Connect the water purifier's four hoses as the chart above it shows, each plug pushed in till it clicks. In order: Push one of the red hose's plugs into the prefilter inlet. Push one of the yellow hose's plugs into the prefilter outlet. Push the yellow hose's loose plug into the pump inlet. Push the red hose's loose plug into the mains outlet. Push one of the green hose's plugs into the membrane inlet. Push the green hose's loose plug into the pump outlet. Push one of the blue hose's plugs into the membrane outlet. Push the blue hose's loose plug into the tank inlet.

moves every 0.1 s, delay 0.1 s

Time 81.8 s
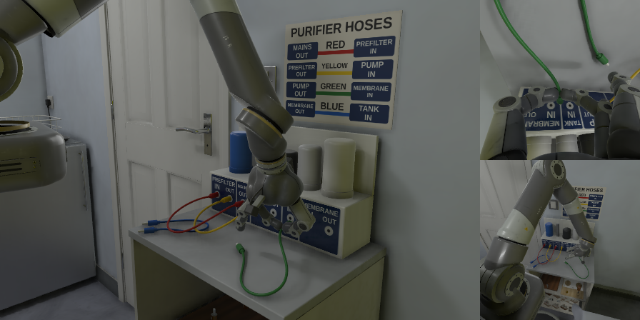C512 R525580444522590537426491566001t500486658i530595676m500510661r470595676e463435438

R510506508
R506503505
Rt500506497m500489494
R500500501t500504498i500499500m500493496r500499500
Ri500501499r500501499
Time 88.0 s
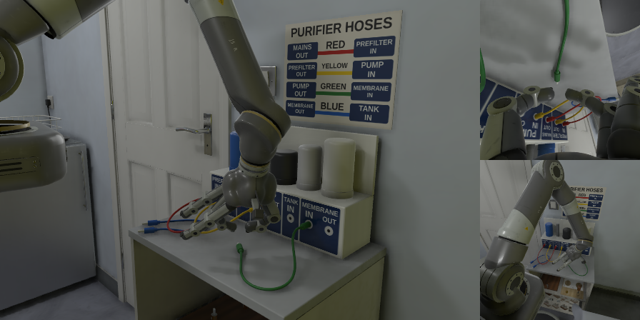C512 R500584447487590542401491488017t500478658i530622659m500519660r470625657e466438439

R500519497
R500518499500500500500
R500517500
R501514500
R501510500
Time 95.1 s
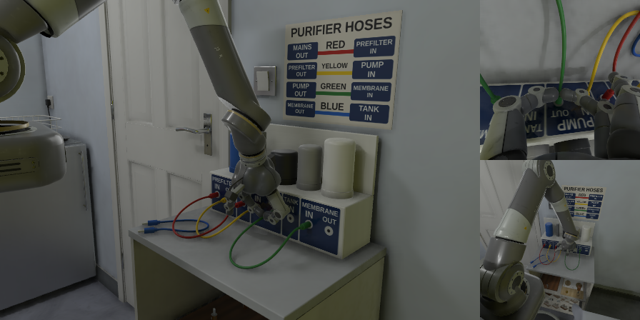C512 R515583472518591538428486568001t500486658i530596675m500510661r470595676e458434445

R503500506
R500500503
R498500501
R497501499
R496501499
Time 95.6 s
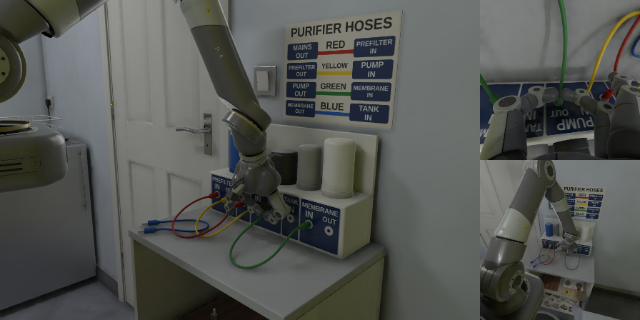C512 R515583472519590538428486568001t500485659i530595676m500510661r470594676e458434444

hold
hold
R498500499
R498498498t500506496i500504498m500490493r500504498
R497492495t500500498i500514493m500499497r500517491
R494485492500502500500t500494499i500523487m500508498r500520489
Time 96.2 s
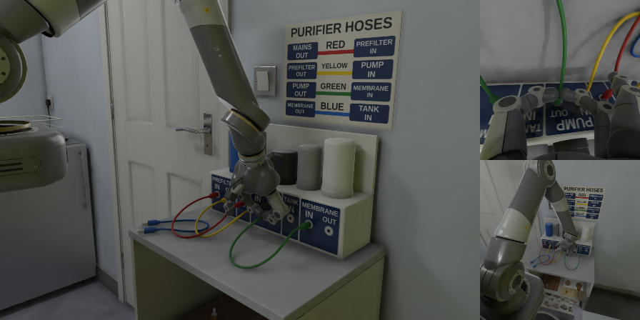C512 R514582472519591538428486568001t500485659i530597675m500510661r470596675e457432444

R487480488501511500500t500492500i500518489m500511500r500522486
R480480486500522500500i500515489r500517487
R476484488499528500500i500510492
R475488491499530500500
R477492493499530500500
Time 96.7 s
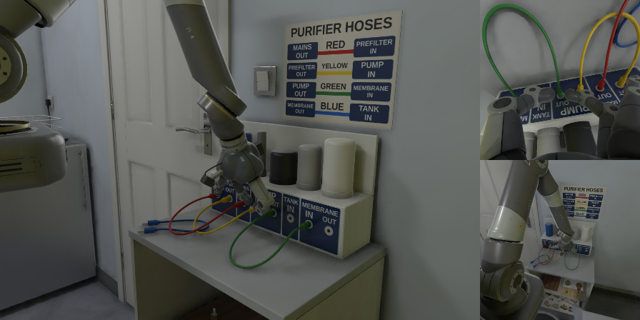C512 R505572465531590530456486589017t500479658i530623658m500519660r470624658e443421442

R479493495499529500500
R480493497499529499500
R482494499499529499500
R483494500499529500500
R482494500499531500500
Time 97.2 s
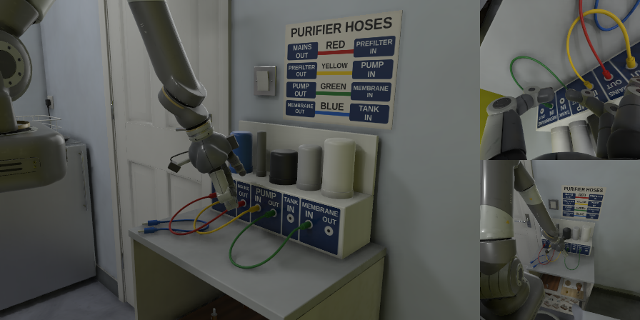C512 R494569463542591508511486598018t500478658i530623658m500519660r470625656e422418454

R481495501499532499500
R480496504498533500500
R480497505498534500500
R481498505498535500500
R481498505499535500500
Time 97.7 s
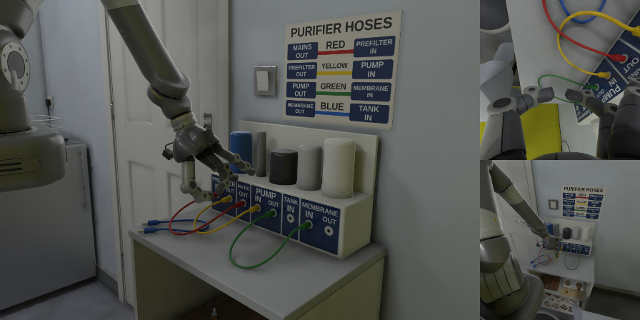C512 R484566463537591481568488573018t500478658i530623658m500519660r470625656e403424466

R482497506499534500500
R483497505499534501500
R482498506499534501500i500502498
R482499507499534501500
R482499507499534501500
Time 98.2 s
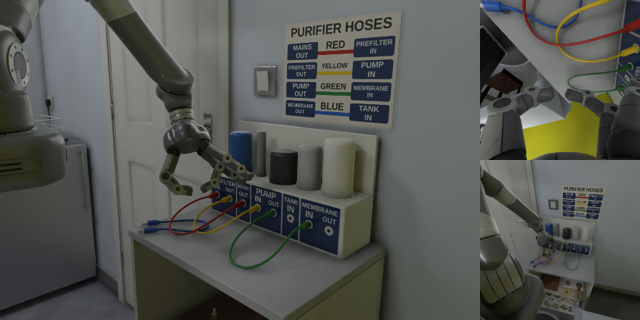C512 R473565466516591461598489515018t500478658i530623658m500519660r470625656e397431473

R482499507499535501500
R482501508499535501500
R482503509500534501500e507514511
R482504510500534501500
R481505510500534501500
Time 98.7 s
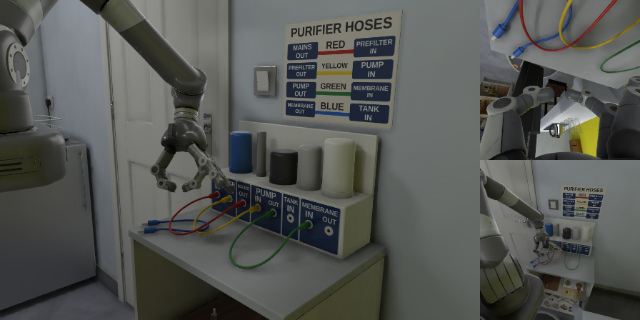C512 R462565470488590459586489451018t500478658i530623659m500519660r470625656e399438479

R481508510500534502500
R482510510501534502500
R483514512501535501500
R484517513501534501500
R487521511501530501500e505516509
